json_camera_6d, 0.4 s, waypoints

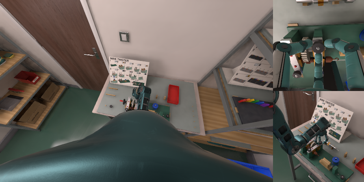R 12 76 865, 0 51 86, 73 59 -35, 32, tips 0 -24 151, 21 12 151, -21 12 152. Base. Camera 912, 0 -50 -87
{"arm": {"position": [0.012, 0.076, 0.865], "rotation": [0.688, -0.624, 0.370, 0.725, 0.593, -0.351], "gripper": 0.032, "thumb": [0.000, -0.024, 0.151], "index": [0.021, 0.012, 0.151], "middle": [-0.021, 0.012, 0.152]}, "base": [0.000, 0.000, 0.000]}

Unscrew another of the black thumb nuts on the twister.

{"arm": {"position": [0.012, 0.076, 0.865], "rotation": [0.987, -0.139, 0.081, 0.161, 0.855, -0.493], "gripper": 0.036, "thumb": [0.000, -0.026, 0.152], "index": [0.023, 0.013, 0.152], "middle": [-0.023, 0.014, 0.153]}, "base": [0.000, 0.000, 0.000]}
